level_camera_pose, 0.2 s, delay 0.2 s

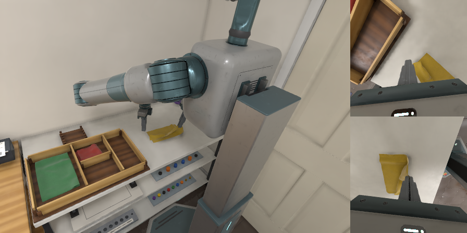R 126 768 1038, -25 96 -13, 47 0 -88, 2. L -106 767 960, 0 100 0, 15 0 99, 0. Base. Camera 855, 7 56 83, 99 -12 0
R532692509475596487547500412002 L474692490500600500515500599000 B500500500

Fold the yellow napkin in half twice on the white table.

R529692519470591472536483408000 L472691490500600500505500600000
